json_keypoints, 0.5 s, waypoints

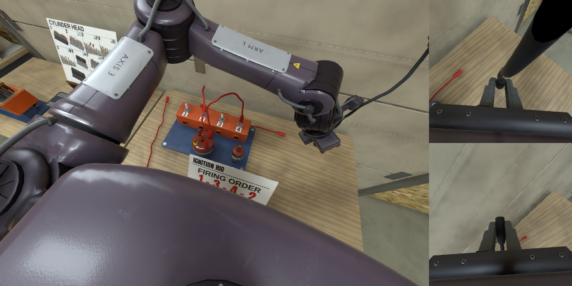R 603 -283 1346, 71 6 -71, -44 -75 -50, 16. L 468 -201 1089, 34 -48 -81, -79 -62 4, 17. Base. Camera 117 22 1517, 44 18 -88, 38 -93 0
{"right": {"points": [518.6, -291.0, 1431.0, 611.0, -270.0, 1355.3, 595.6, -296.5, 1337.4]}, "left": {"points": [427.3, -143.8, 1185.9, 453.9, -212.8, 1089.5, 482.6, -190.2, 1088.2]}, "base": [0.0, 0.0, 0.000]}

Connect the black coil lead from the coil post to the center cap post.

{"right": {"points": [499.0, -254.2, 1416.8, 547.8, -240.5, 1307.6, 531.1, -249.2, 1300.8]}, "left": {"points": [394.6, 10.7, 1263.8, 424.1, -61.3, 1172.0, 441.5, -51.4, 1171.9]}, "base": [-0.2, -0.1, 0.000]}
